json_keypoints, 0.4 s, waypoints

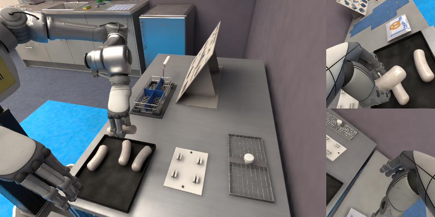R 585 -221 258, 0 0 -100, 100 0 0, 104, tips 9 -10 133, 25 112 135, 7 113 135, -11 113 131. L 570 62 121, 0 0 -100, -31 95 0, 28, tips 15 -29 134, 26 -73 136, 7 -73 135, -11 -47 60. Base. Camera 873 -338 583, -27 73 -63, 95 29 -7
{"right": {"points": [584.9, -220.8, 377.9, 522.8, -220.7, 258.1, 646.5, -220.6, 257.8], "thumb": [8.8, -10.0, 133.1], "index": [24.9, 112.2, 134.9], "middle": [6.5, 112.7, 135.4], "ring": [-11.4, 113.1, 131.4]}, "left": {"points": [570.1, 62.4, 240.8, 562.3, 85.2, 120.8, 577.2, 39.5, 120.7], "thumb": [15.0, -28.8, 134.2], "index": [26.0, -73.1, 135.5], "middle": [7.2, -73.1, 135.1], "ring": [-10.9, -46.8, 60.2]}, "base": [0.0, 0.0, 0.000]}

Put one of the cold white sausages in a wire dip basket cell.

{"right": {"points": [584.7, -220.4, 378.0, 522.6, -220.4, 258.1, 646.3, -220.3, 257.9]}, "left": {"points": [574.1, 223.3, 239.1, 562.6, 235.0, 119.0, 586.0, 211.4, 119.1], "thumb": [16.0, -39.9, 132.0], "index": [24.7, -68.2, 134.1], "middle": [6.9, -68.0, 133.3], "ring": [-10.8, -46.8, 60.2]}, "base": [0.0, 0.1, 0.000]}
